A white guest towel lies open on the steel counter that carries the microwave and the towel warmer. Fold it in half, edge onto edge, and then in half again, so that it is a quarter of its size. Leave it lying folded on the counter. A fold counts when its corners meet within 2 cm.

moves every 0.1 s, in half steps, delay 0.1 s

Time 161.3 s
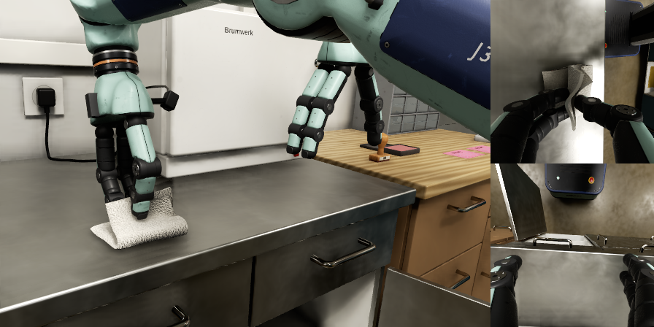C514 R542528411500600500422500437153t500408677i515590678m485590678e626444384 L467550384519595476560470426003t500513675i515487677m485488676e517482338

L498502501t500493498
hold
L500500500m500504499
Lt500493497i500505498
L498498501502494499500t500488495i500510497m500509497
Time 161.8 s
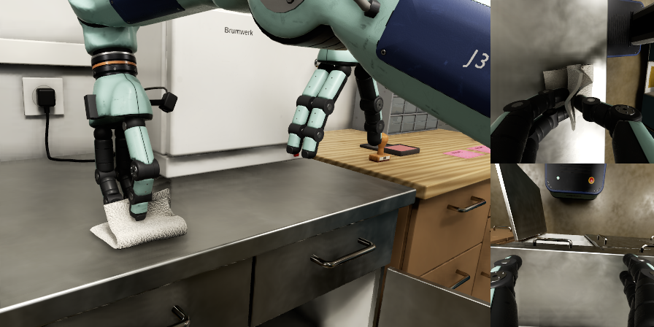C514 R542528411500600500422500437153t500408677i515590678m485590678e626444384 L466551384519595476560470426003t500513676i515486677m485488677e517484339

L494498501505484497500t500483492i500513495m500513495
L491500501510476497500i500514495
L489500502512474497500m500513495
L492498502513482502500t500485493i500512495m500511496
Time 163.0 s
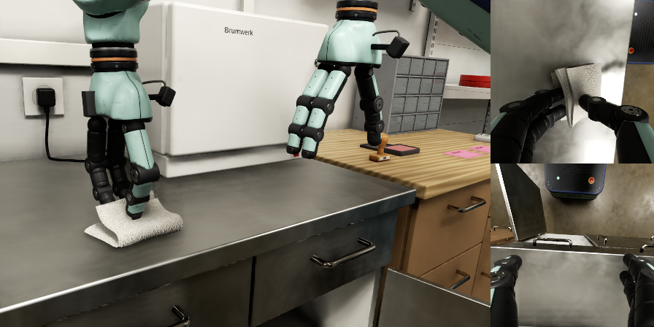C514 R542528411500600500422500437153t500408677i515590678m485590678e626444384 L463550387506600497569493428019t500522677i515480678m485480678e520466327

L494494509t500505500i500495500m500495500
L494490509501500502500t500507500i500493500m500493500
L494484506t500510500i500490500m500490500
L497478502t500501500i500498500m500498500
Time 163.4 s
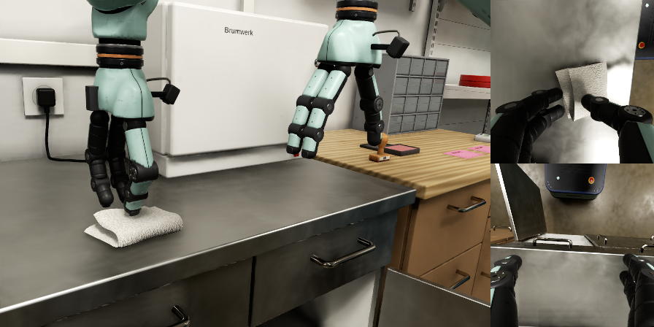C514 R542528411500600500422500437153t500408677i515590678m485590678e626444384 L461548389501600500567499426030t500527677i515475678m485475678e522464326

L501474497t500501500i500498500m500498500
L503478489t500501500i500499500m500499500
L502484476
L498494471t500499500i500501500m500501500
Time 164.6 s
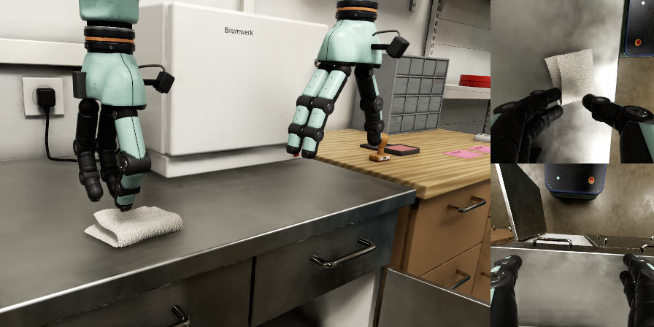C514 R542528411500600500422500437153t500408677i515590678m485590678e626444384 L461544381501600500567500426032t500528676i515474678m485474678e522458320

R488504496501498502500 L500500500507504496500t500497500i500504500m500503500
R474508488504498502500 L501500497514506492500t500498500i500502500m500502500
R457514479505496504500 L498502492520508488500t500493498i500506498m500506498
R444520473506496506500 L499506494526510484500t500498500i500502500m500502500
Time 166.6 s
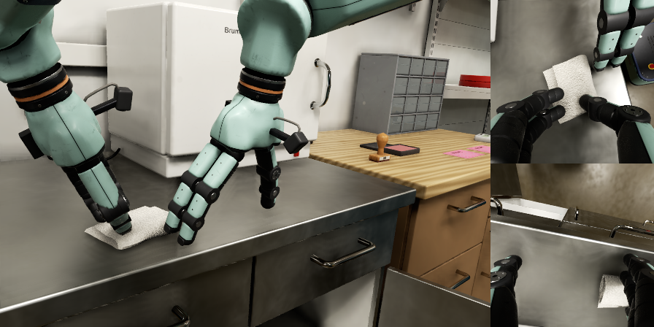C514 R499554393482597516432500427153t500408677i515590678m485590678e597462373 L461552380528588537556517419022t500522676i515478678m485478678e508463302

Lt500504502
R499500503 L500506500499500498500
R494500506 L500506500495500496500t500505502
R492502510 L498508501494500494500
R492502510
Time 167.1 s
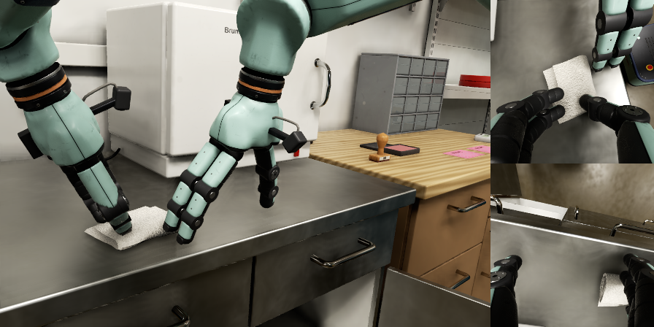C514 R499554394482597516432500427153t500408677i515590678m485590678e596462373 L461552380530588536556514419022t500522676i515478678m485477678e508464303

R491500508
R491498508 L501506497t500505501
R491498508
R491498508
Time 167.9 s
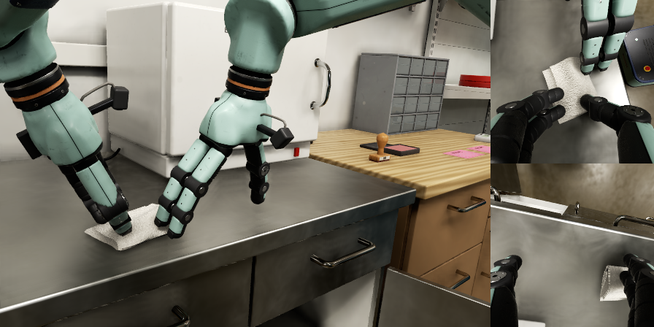C514 R495553397483597516432500427153t500408677i515590678m485590678e593466374 L461552380531588535556513418023t500524676i515478678m485478678e507465304

R493500504
hold
hold
Lt500506502m500498501
hold
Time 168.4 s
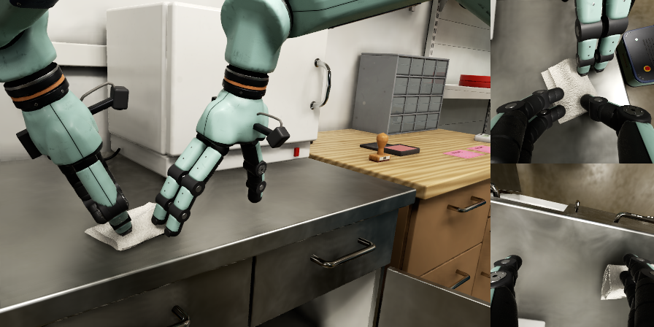C514 R494553398482597516432500427153t500408677i515590678m485590678e592467375 L461552380531588535556513418024t500524677i515478678m485478678e507465304

hold
R499504503501498502500
R498506504 L500504500
R498506504500500500500 L500500500497498502500m500497500
R497506502 L501494502492496502500
L499486503485494507500
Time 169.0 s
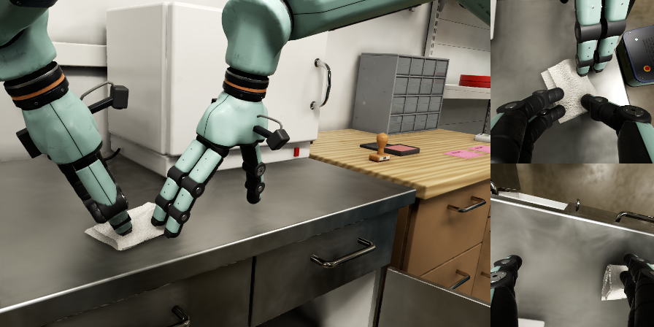C514 R494554399482597517433500426153t500408677i515590678m485590678e592468375 L461552380530589535557513419025t500525677i515478678m485478678e507465304

L499480505480490512500
L500476507476488515500t500501500m500501500
L500474507478486514500t500497499
L499480505481488511500t500495498m500502500
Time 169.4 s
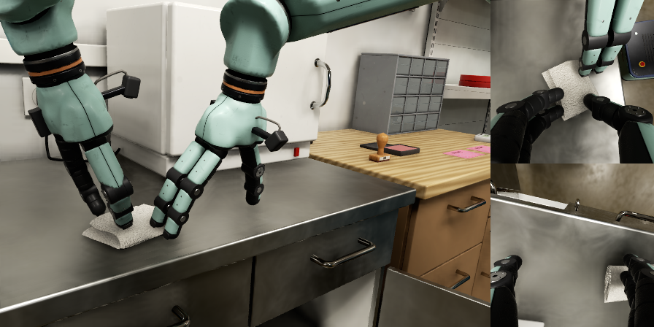C514 R494554399482597516433500426153t500408677i515590678m485591678e592468375 L460548381522594525561506421030t500529678i515478678m485476678e512462309

L499488503485492509500
L501494502
Lt500499500
L500500500498500501500
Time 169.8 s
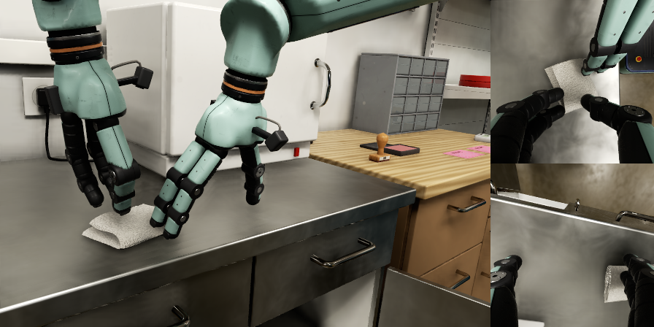C514 R494555399482597516433500426153t500408677i515590678m485591678e592468375 L460545381514598516566502425025t500525676i515478678m485477678e516460313

hold
hold
R500494500
R500486500m500499501
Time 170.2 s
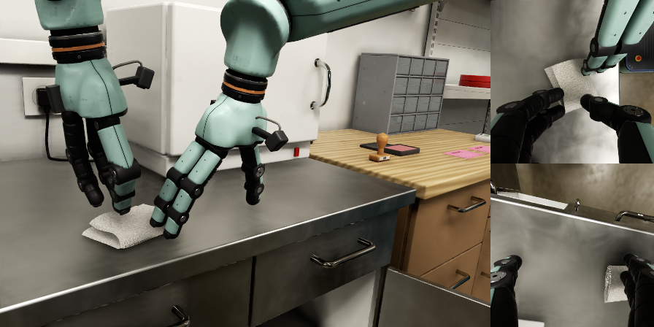C514 R494555399482597516433500426153t500408677i515590678m485591678e592468375 L460545381514598515566502425024t500524677i515478678m485477678e516460313

R504476502
R510472505m500499500
R520466506
R530464510
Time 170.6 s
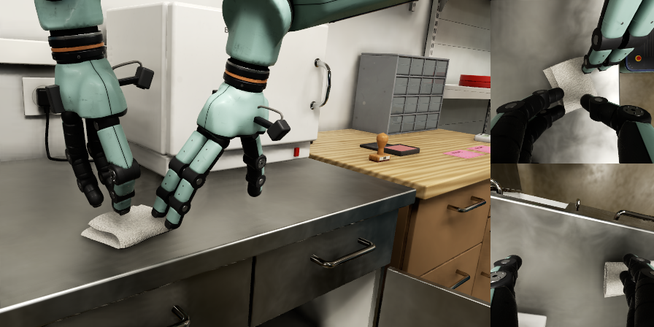C514 R494550399482597517433500426153t500408677i515590678m485590679e594466375 L460546381514598515566502425024t500524677i515478678m485477678e516460313

R531466512m500501500
R528478511m500501500
R518490506
hold
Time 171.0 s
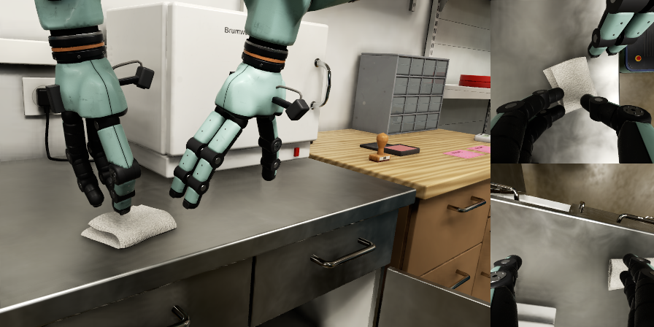C514 R500544401481597517433500426153t500408677i515590678m485591678e599460376 L460546381514598515566502425024t500524677i515478678m485477678e516460313

hold
hold
R513484502498504497500 L503480493498500501500t500503500i500496500m500496500
R528466504494506494500 L509460485495502503500t500502500i500498500m500498500
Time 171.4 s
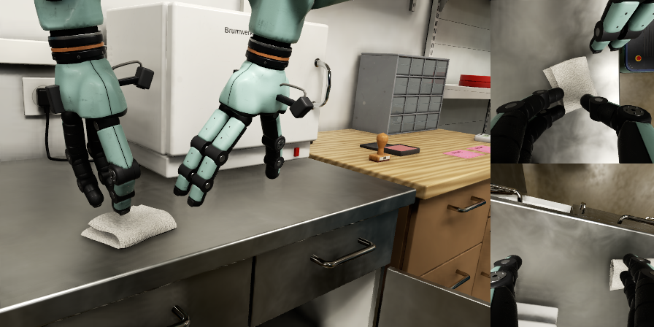C514 R501543402482597516432500426153t500408677i515590678m485591678e600459376 L460546381514598515566502425024t500524677i515478678m485477678e516460313

R544454506490508492500 L516446476493502507500t500505500i500495500m500495500
R554454507488510488500 L520444471490502511500t500501500i500498500m500499500
R556458508487510487500 L521446469490504511500t500504500i500495500m500496500
R558462507487510487500 L522450468489504509500t500501500i500498500m500499500
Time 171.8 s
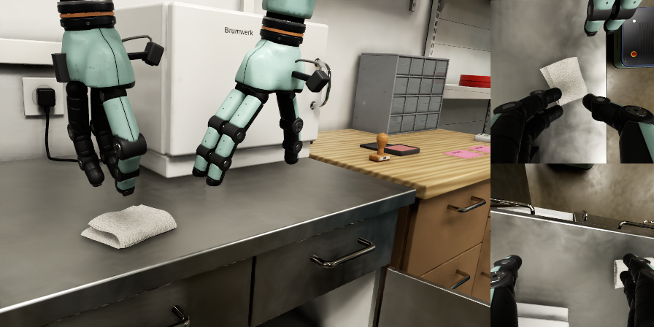C514 R509535403488599512428500430153t500408677i515590678m485591678e604456378 L463536377509599510565502424032t500528677i515474678m485474678e521454310

R559468508487510487500 L522460468489502509500t500505500i500495500m500495500
R558476507487510487500 L521470469489502509500t500501500i500499500m500499500
R545482505489508490500 L515480475490502506500t500504500i500496500m500496500
R533490504493506493500 L511486484493502504500t500506500i500494500m500493500
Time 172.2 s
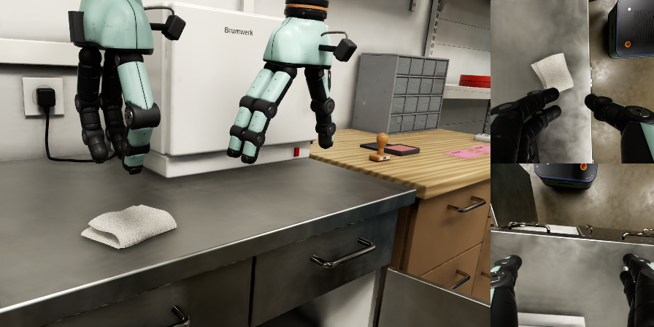C514 R522528404497600503424500435153t500408677i515590678m485591678e610452380 L467527369502600504563501423039t500531677i515470678m485470678e528447305

R516496504497504495500 L506496491t500510500i500490500m500490500
R505500501498502497500 L502498496498500501500t500511500i500489500m500489500
Lt500511500i500488500m500489500
Lt500511500i500488500m500488500
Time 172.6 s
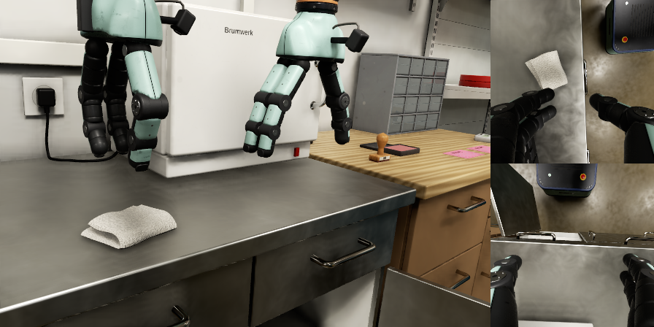C514 R526527404500600500422500438153t500408677i515590678m485591678e612451381 L468525367500600501563500422057t500540677i515461678m485461678e530445304

Lt500508500
hold
hold
hold
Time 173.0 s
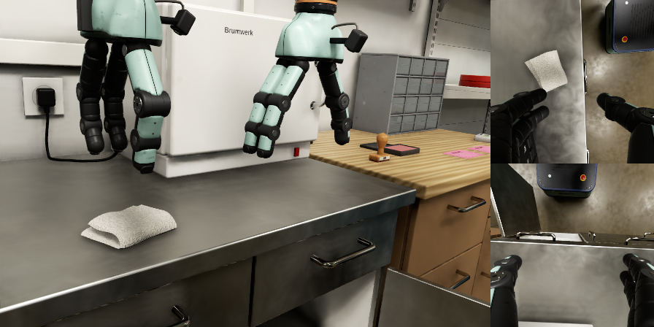C514 R526527404501600500422500438153t500408677i515590678m485591678e611452381 L468525367500600500563500422079t500551677i515450678m485450678e530445304

hold
hold
hold
hold
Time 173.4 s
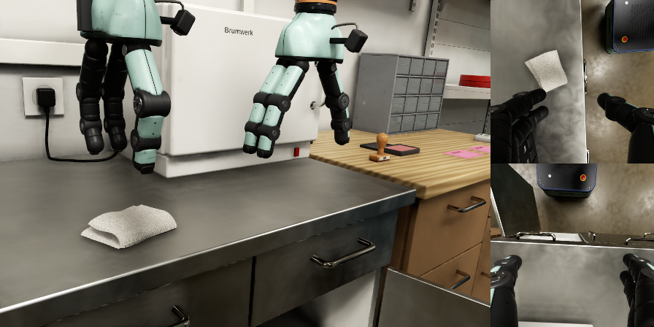C514 R526527404501600500422500438153t500408677i515590678m485591678e611452381 L468526367500600500563500422079t500551677i515450678m485450678e530445304

hold
hold
hold
hold
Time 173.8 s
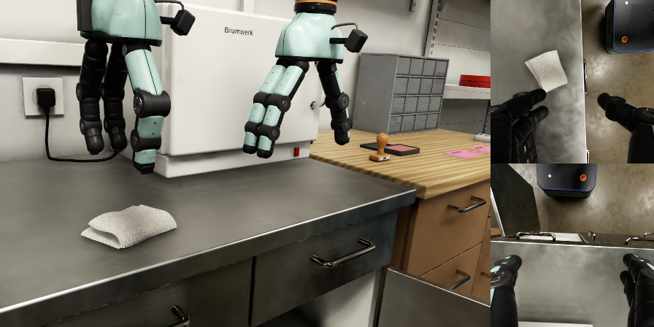C514 R526527404501600500422500438153t500408677i515590678m485591678e611452381 L468526367500600500563500422079t500551677i515450678m485450678e530445304

done
